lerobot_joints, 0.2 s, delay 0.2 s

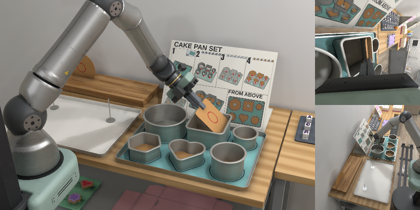R joints 33 42 13 104 -84 52 43, 513 -367 973, -2 -75 -67, -1 -67 75, 0. Torso joints 587. Base. Camera -776 -733 1736, 81 33 -49, 36 -93 -3
{"j1.pos": 33.0, "j2.pos": 42.5, "j3.pos": 13.2, "j4.pos": 103.6, "j5.pos": -83.8, "j6.pos": 52.3, "j7.pos": 43.1, "grip.pos": 0, "t1.pos": 587.5, "forward.pos": 0.0, "left.pos": 0.0, "turn_left.pos": 0.0}

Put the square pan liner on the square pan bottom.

{"j1.pos": 32.1, "j2.pos": 45.3, "j3.pos": 12.0, "j4.pos": 103.6, "j5.pos": -86.2, "j6.pos": 51.5, "j7.pos": 46.7, "grip.pos": 0, "t1.pos": 587.5, "forward.pos": 0.0, "left.pos": 0.1, "turn_left.pos": 0.0}
